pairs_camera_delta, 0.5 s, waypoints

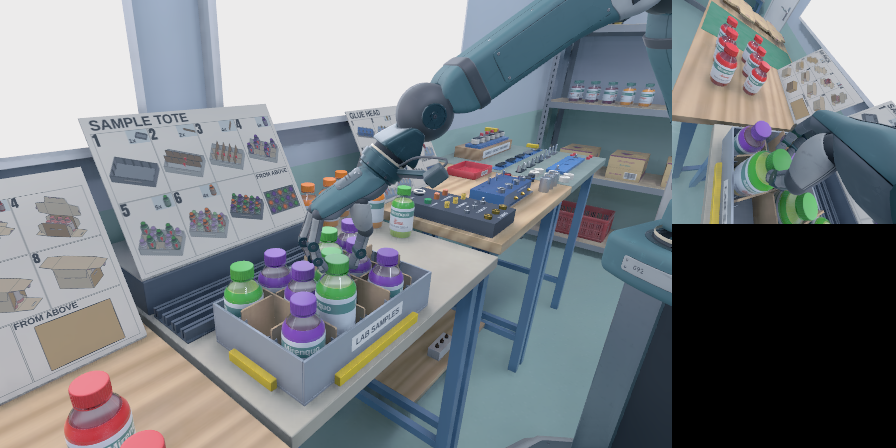R 2 54 592, -3 93 37, -99 3 -14, 28, tips 15 25 124, 21 67 125, 4 68 125. Base. Camera 412, 3 -93 -37

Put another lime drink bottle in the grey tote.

position x=+0 y=+11 z=+4 rotation rx=+0.0 ry=+0.0 rz=+0.0 grip=-15 thumb thumb_x=+2 thumb_y=+18 thumb_z=-5 index index_x=-1 index_y=-13 index_z=-4 middle middle_x=+1 middle_y=-6 middle_z=-2 | base forward=+0 left=+0 turn_left=+0.0
